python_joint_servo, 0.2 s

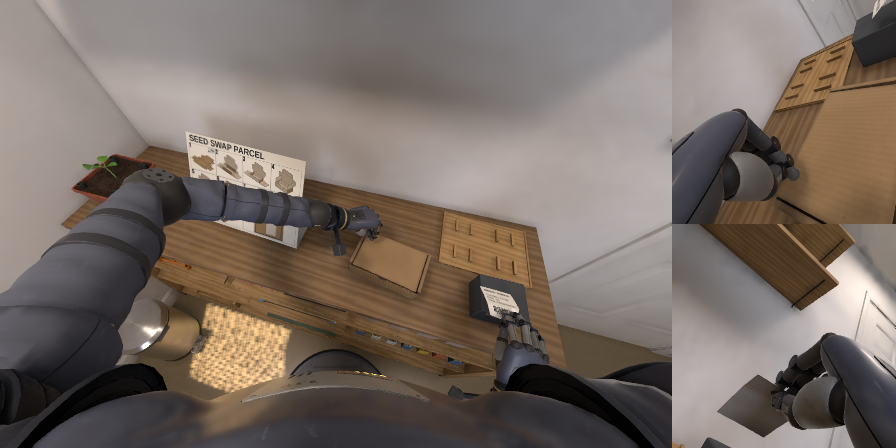R joints -37 53 -42 95 -109 -103 146, 252 -397 967, 93 -30 -20, 19 -7 98, 0, tips 15 45 123, 21 54 125, 3 54 125, -12 46 120, -28 51 110. L joints 73 15 -116 82 59 -4 20, 496 -109 928, 7 -30 -95, -30 90 -31, 0, tips 13 -57 118, 21 -43 122, 4 -53 126, -13 -51 121, -28 -53 109. Torso joints 849. Base. Head 0 56. Camera 121 -1 1548, 56 0 -83, 0 -100 0
right.servo_j([-0.638, 0.918, -0.737, 1.663, -1.904, -1.790, 2.544])
right.gripper.move(0.000)
right.move_thumb(0.015, 0.045, 0.123)
right.move_index(0.021, 0.054, 0.125)
right.move_middle(0.003, 0.054, 0.125)
right.move_ring(-0.012, 0.046, 0.120)
right.move_little(-0.028, 0.051, 0.110)
left.servo_j([1.277, 0.270, -2.024, 1.434, 1.027, -0.067, 0.345])
left.gripper.move(0.000)
left.move_thumb(0.013, -0.057, 0.118)
left.move_index(0.021, -0.043, 0.122)
left.move_middle(0.004, -0.053, 0.126)
left.move_ring(-0.013, -0.051, 0.121)
left.move_little(-0.028, -0.053, 0.109)
torso.move(0.849)
base.move(0.000, 0.000, 0.000)
head.move(0.001, 0.976)

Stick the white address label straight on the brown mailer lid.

right.servo_j([-0.603, 0.874, -0.748, 1.705, -1.918, -1.746, 2.460])
right.move_thumb(0.021, 0.079, 0.102)
right.move_index(0.019, 0.033, 0.114)
right.move_middle(0.005, 0.042, 0.119)
left.move_thumb(0.020, -0.079, 0.103)
left.move_index(0.019, -0.030, 0.114)
left.move_middle(0.005, -0.039, 0.119)
